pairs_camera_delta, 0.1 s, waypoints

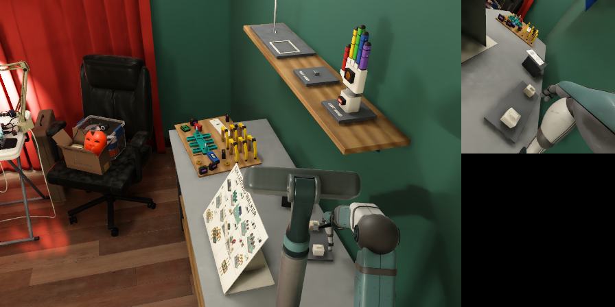R 364 307 1510, 2 82 58, 6 -58 81, 96, tips 15 -19 119, 21 113 120, 4 114 121. Base. Camera 1258, 0 -81 -58

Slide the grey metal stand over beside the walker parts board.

position x=+12 y=-15 z=+44 rotation rx=+0.3 ry=-3.3 rz=-0.4 thumb thumb_x=+0 thumb_y=+0 thumb_z=+0 middle middle_x=+0 middle_y=+0 middle_z=+0 | base forward=+1 left=+0 turn_left=+0.0
